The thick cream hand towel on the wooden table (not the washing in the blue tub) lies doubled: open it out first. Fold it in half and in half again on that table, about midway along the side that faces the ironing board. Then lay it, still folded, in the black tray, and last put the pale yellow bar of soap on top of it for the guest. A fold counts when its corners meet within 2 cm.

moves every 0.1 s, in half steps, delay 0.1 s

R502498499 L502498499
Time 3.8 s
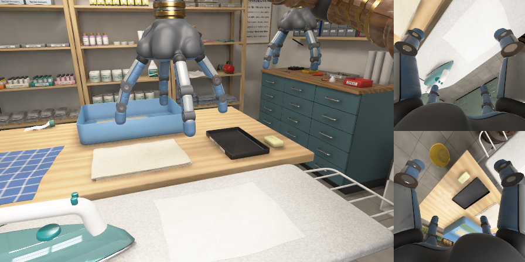C521 R586527493500600500405500468195t500390679i609500679m500609679r391500679e684471457 L488539383500600500595500531196t500610679i610500679m500390679r390500679e582481422

R502498499 Li503500499r497500499
Li513500495r487500495
R502498496 Li523500489r477500489
Li525500486r471500483
Li523500484r477500484
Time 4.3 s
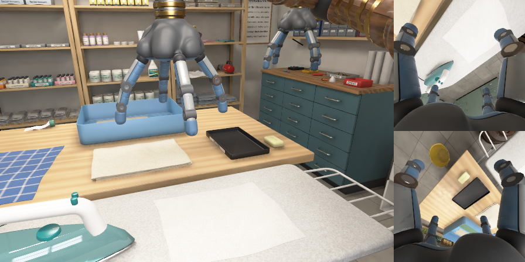C521 R586527493500600500405500468195t500390679i609500679m500609679r391500679e683471457 L488539383500600500595500531196t500610679i626500672m500390679r374500672e582481422

Li516500488r485500489
Li510500492r492500494
hold
hold
Ri503500499r497500499
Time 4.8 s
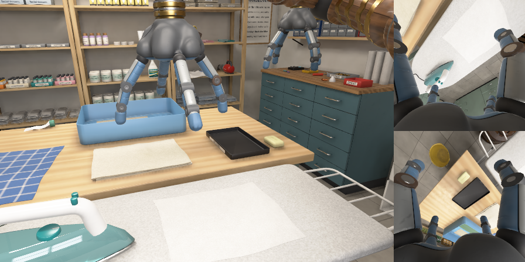C521 R586527493500600500405500468195t500390679i609500679m500609679r391500679e684471457 L488539383500600500595500531196t500610679i646500658m500390679r354500658e582481422

Ri513500494r487500494
Ri523500489r477500489
Ri526500486r474500486
Ri522500486r478500486
Ri516500488r484500488
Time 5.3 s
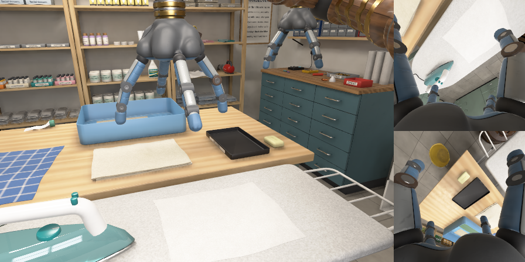C521 R586527493500600500405500468195t500390679i634500667m500609679r366500667e684471457 L488539383500600500595500531196t500610679i646500658m500390679r355500659e582481422

hold
hold
R500500497t500501500 L502500499t500499500m500501500
R501506494t500506500m500494500 L502506513t500494500m500506500
R502514489t500511500m500489500 L501514532t500488500m500512500
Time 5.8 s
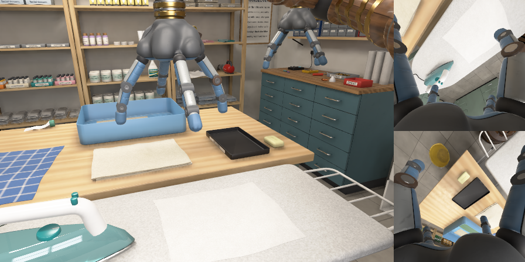C521 R586527493500600500405500468195t500391679i646500658m500609679r354500658e683471457 L488539383500600500595500532196t500609679i646500658m500391679r355500659e582481422

R502522486t500512500m500489500 L501522547t500489500m500512500
R501526484t500509500m500489500 L502526556t500491500m500511500
R500528483t500506500m500489500 L502532566t500494500m500511500e520524503
R500532480t500505500m500489500 L501536574t500495500m500511500
R499536478t500505500m500489500e504518505 L502536579t500495500m500511500
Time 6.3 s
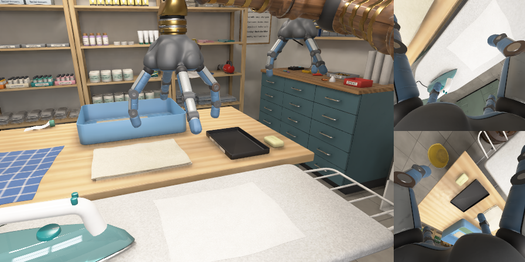C521 R586534490500600500405500468166t500406679i646500658m500592679r354500658e685474458 L488547399501600499595500532165t500594679i646500658m500409679r355500659e587487423

R497540477t500507500m500489500e501518504 L502536579t500493500m500511500
R499542476t500507500m500489500e502522506 L502536579503500500500t500492500m500511500
R499544476t500508500m500489500e500526507 L500536580t500492500m500512500
R498544474t500508500m500489500e500526507 L500536580t500492500m500512500
R499544473t500508500m500489500e502526506 L502538579t500492500m500512500
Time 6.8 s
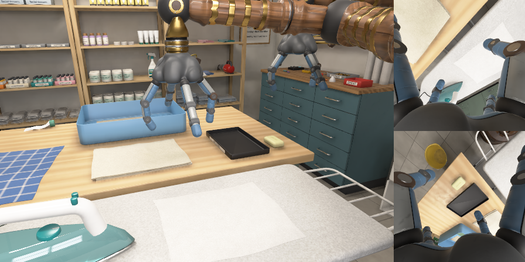C521 R585546484500600500405500468139t500417679i646500658m500575679r354500658e687478459 L488557422501600499595500532138t500583679i646500658m500426679r355500659e591495424

R498544474t500508500m500488500e499526506 L502538579t500492500m500512500
R499542476t500508500m500488500e496526505 L501536577t500492500m500512500
R500538477t500508500m500488500e501522504 L500540576504502499500t500492500m500512500
R499536478t500509500m500487500 L499546568t500490500m500512500
R498532481t500511500m500487500 L497554555503500500500t500489500m500513500
